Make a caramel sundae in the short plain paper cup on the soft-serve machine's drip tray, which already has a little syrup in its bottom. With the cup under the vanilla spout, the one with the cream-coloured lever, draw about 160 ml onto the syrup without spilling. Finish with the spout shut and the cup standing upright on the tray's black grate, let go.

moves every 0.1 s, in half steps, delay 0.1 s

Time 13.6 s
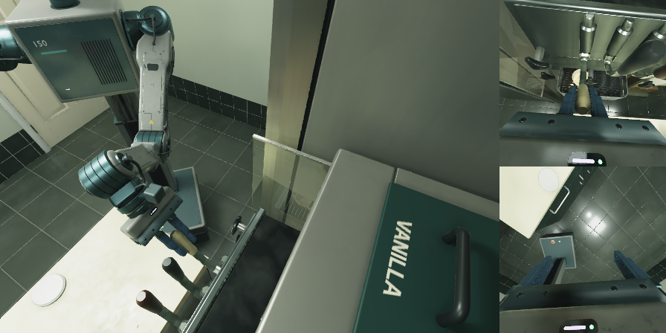C551 R297618342500600500404500472110e255511405 L466633301557576468451500413023e420646389

L525446489499500496500
L536438483498500494500
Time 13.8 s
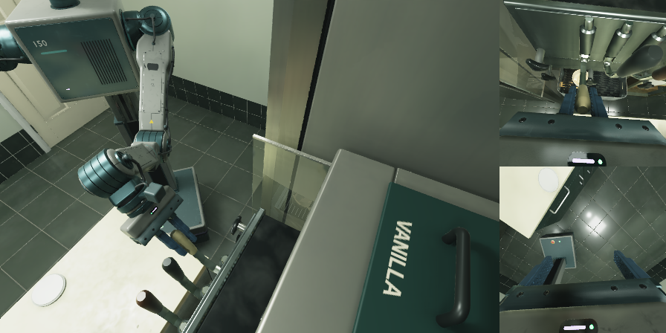C551 R297618342500600500404500472110e255511405 L466631301557576469451500413023e421645388

L543438480498500494500
L547442479496500495500
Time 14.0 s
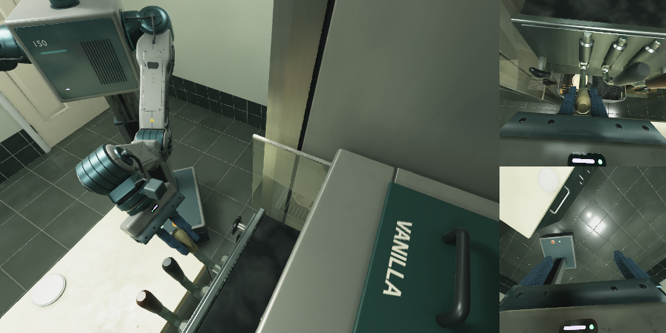C551 R297618342500600500404500472110e255511405 L469626299557575468451501413023e424641386

L540454482496500495500
L528470487
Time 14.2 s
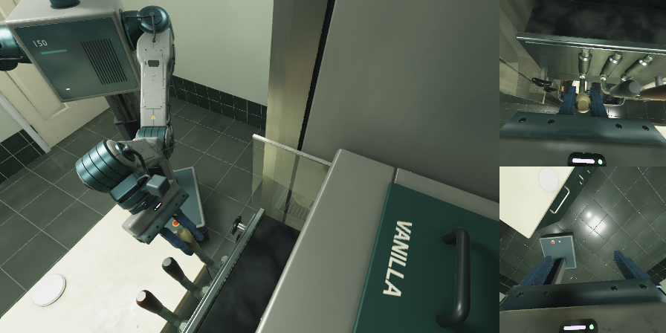C551 R297618342500600500404500472110e255511405 L472622297558575468451501413023e427637384

L516482494
hold
